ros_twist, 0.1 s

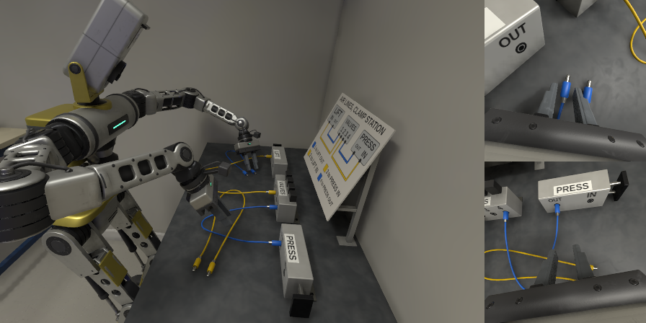R 479 -197 146, 55 9 -83, 16 -99 0, 28. L 529 317 24, 32 -48 -81, -84 -55 0, 28. Base. Camera 547 -722 581, -6 89 -45, 99 9 5

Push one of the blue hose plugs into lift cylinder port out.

right_twist: {linear: {x: 0.000, y: 0.000, z: 0.000}, angular: {x: 0.00, y: 0.00, z: 0.00}}
right_gripper: {position: 0.028}
left_twist: {linear: {x: 0.007, y: 0.005, z: -0.015}, angular: {x: 0.00, y: 0.00, z: 0.00}}
left_gripper: {position: 0.028}
cmd_vel: {linear: {x: 0.000, y: 0.000}, angular: {z: 0.00}}
